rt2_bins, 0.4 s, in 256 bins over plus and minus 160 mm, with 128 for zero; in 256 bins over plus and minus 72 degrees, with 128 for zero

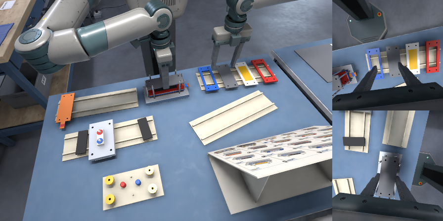R 446 -50 82, 4 0 -100, -100 -1 -4, 57. L 422 213 85, 0 0 -100, 5 100 0, 76. Base. Camera 954 -119 603, -56 7 -82, 20 98 -5

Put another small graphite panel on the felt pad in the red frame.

0 129 128 113 128 131 128 161 128 128 128 128 128 128 103 128 128 128
